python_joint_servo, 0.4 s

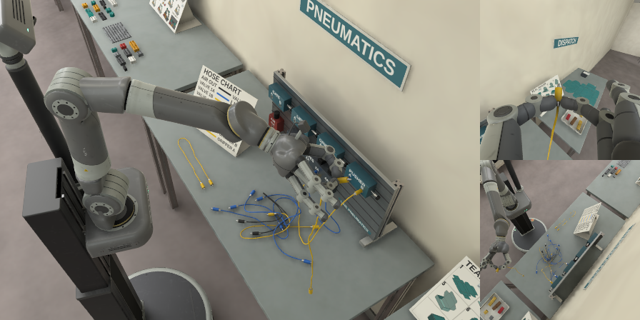R joints 15 -2 -1 110 101 -27 5, 654 -285 701, 72 -62 -30, -62 -78 9, 5, tips 0 -18 159, 30 93 177, 0 11 161, -30 94 176. Torso joints 953. Base. Camera 299 -835 1515, 14 63 -76, 97 -24 -2
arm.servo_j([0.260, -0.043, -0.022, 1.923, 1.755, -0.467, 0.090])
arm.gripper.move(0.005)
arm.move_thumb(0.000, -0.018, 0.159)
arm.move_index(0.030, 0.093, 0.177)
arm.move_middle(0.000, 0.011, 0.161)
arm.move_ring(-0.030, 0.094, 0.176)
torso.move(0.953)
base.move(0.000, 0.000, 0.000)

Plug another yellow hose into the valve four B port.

arm.servo_j([0.260, -0.043, -0.022, 1.923, 1.756, -0.467, 0.089])
arm.gripper.move(0.000)
arm.move_thumb(0.000, -0.006, 0.152)
arm.move_index(0.030, 0.094, 0.177)
arm.move_middle(0.000, -0.007, 0.149)
arm.move_ring(-0.030, 0.093, 0.177)
